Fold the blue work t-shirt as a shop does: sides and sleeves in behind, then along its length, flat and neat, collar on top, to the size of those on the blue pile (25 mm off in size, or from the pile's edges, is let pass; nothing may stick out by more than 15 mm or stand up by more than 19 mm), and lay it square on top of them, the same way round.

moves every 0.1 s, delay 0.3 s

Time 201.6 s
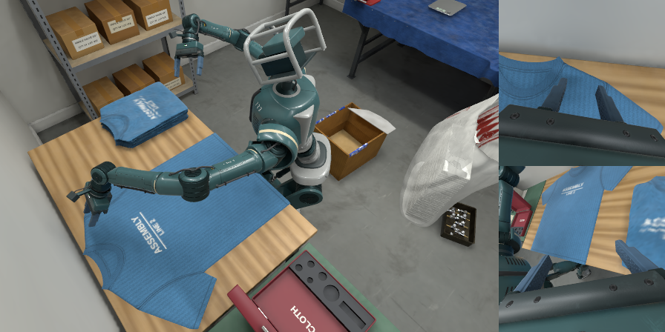C552 R437701520493564423415536537110e492705601 L361743382453584471447500585050e460689382

R533523457520503494500e485463463
R530526467520505496500e490464464
R527527476519505497500e494467465
R524527483519506499500e498469466
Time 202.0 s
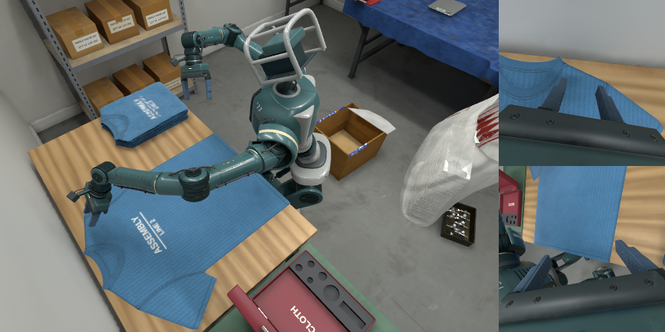C552 R451707491508581442420539545110e480689585 L361743382453584471447500585050e460689382

R519526489518507501500e501472468
R515525495516507502500e503475472
R512522499514507502500e504479475
R510519501512506503500e504483478
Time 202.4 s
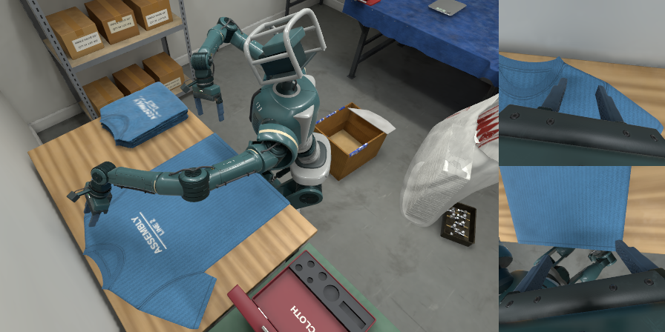C552 R463718479509594468425527561110e477674570 L361743382453584471447500585050e460689382

R507516503510505503500e504486481
R505513504509504502500e504488484
R503509503507504502500e503491488
R502506502504503502500e503495492
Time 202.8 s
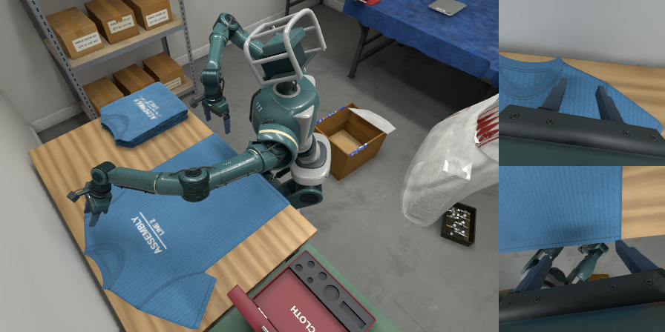C552 R469728478503599489432510572110e478665558 L361743382453584471447500585050e460689382

R501503501502501501500e502497496
R500501501
hold
hold
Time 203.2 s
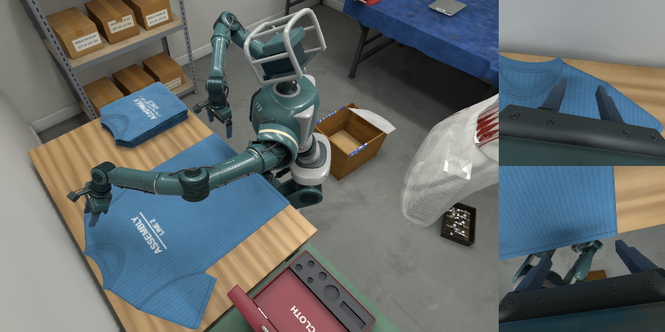C552 R470733479500600499436500577110e479661553 L361743382453584471447500585050e460689382

R502510499500500500460 L496506497
R503520499500500500460 L492512495500500499500
R504525499500500500460 L489514494
R504525499 L490513494
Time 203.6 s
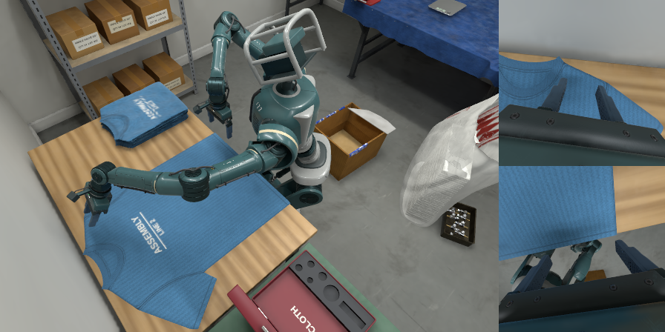C552 R470733479500600500436500577110e479660552 L361743382453584471447500585050e460689382

R504524499 L490513494
R504524499 L490514494
R504524499499500499460 L490514494
R504524499500500499460 L491514494
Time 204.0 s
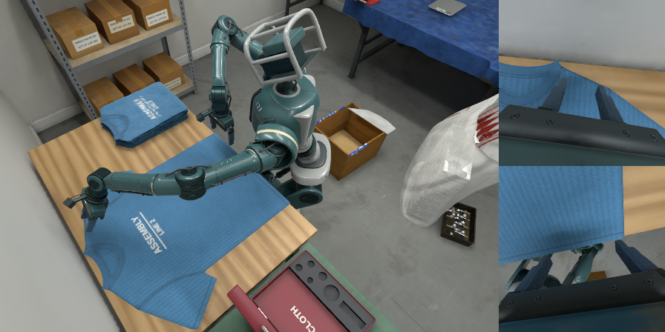C552 R472744479500600500436500577105e477663550 L357749379454584471447500585050e456693386

R502522499500500500468 L495514496
R500520499 L498514499
R500519500 L500513500
R500517500 L500513500
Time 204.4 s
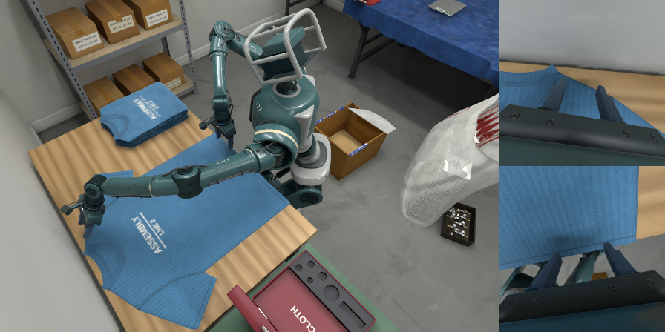C552 R474755478501600500436500577069e474667548 L353755377454584471447500585050e452698390

R500510500 L500509500
R500503500 L500503500
hold
hold
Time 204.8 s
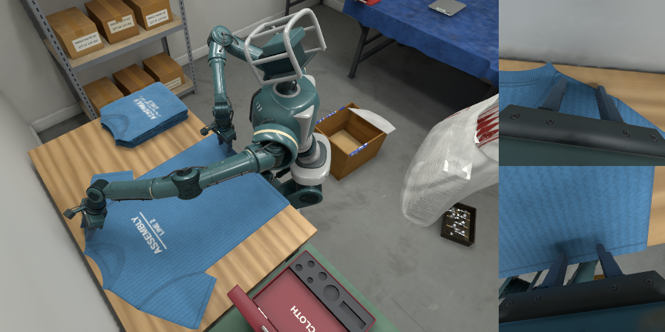C552 R474762478500600500436500576050e472671545 L352760376454584471447500585050e452701391

R500500500 L500500500
R500501500
R500502500
R500503500
R500503500
R500503500
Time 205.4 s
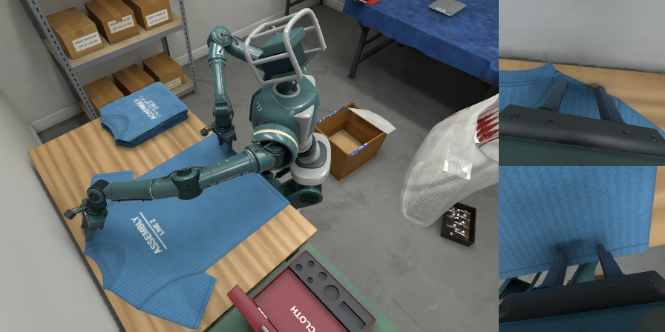C552 R474763478500600500436500577050e472671545 L352761376454584471447500585050e451701391

R500503500
hold
hold
hold
hold
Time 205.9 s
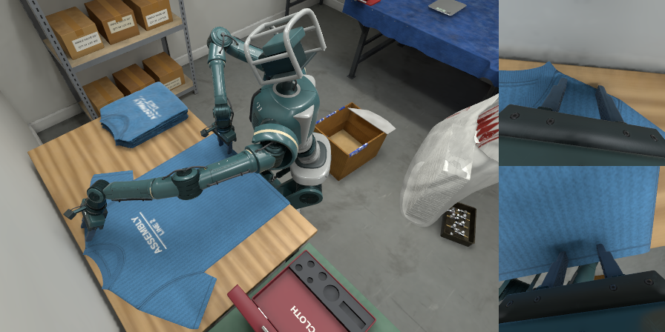C552 R474764478500600500436500577050e471672544 L352761376454584471447500585050e451701391

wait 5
R500502500500500500496
hold
R500503500
R500503500500500500497
R500502500
hold
R500502501500500500497
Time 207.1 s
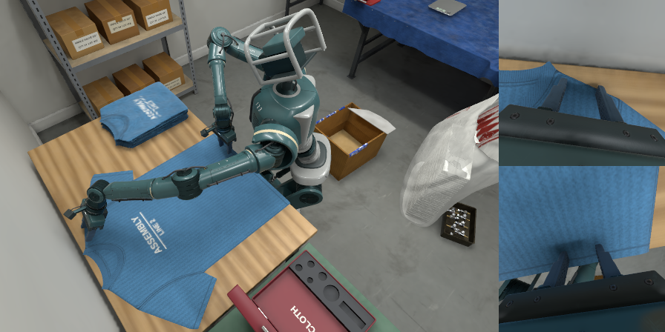C552 R474764478500600500436500577047e471672544 L353761376454584471447500585050e451701391

hold
R500503501
hold
R500502501501500500497
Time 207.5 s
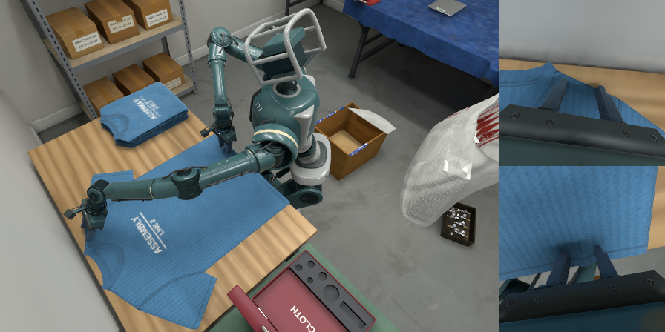C552 R474764478500600499436500577041e471672545 L352761376454584471447500585050e451701391

hold
R500503500500500500497
hold
R500502501500500500497
hold
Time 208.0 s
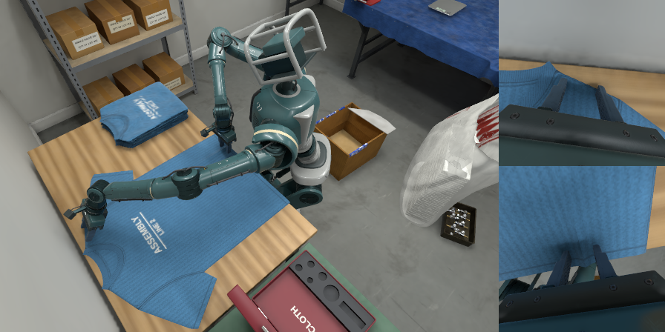C552 R474764478500600500436500577039e471672544 L352761376454584471447500585050e451701391

R500503501
hold
R500502501501500500497
R500503501501500500497
R500503500500500500497
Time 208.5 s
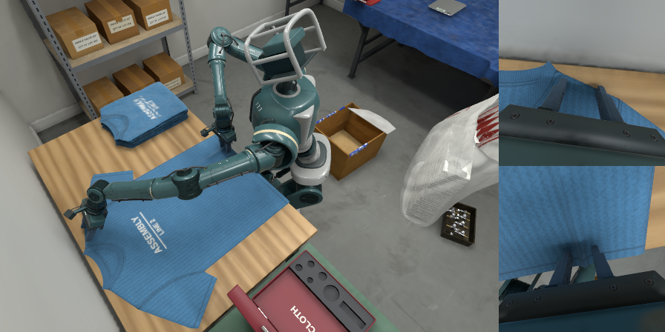C552 R474764478500600499436500577033e471672545 L353761376454584471447500585050e451701391

hold
R500502501500500500497
hold
hold
